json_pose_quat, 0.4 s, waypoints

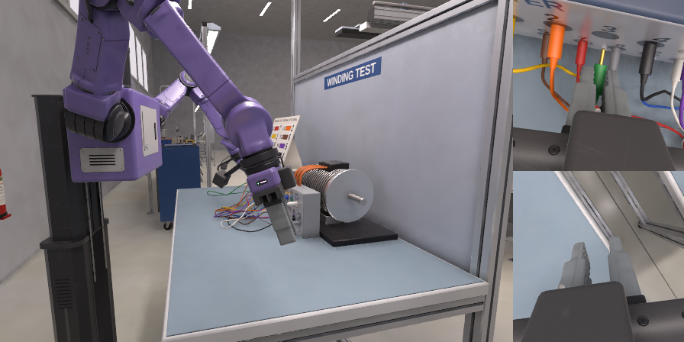R 468 -472 166, 33 -10 -94, -30 -96 0, 22. L 496 361 116, 49 7 -87, 13 -99 0, 11. Base. Camera 357 -954 351, 12 98 -14, 99 -12 -1
{"right": {"position": [0.468, -0.472, 0.166], "rotation": [0.025, 0.974, -0.148, 0.173], "gripper": 0.022}, "left": {"position": [0.496, 0.361, 0.116], "rotation": [0.018, -0.964, -0.065, -0.258], "gripper": 0.011}, "base": [0.000, 0.000, 0.000]}

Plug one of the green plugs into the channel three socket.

{"right": {"position": [0.468, -0.473, 0.166], "rotation": [0.027, 0.973, -0.151, 0.173]}, "left": {"position": [0.518, 0.364, 0.117], "rotation": [0.021, -0.964, -0.063, -0.259], "gripper": 0.000}, "base": [0.000, 0.000, 0.001]}
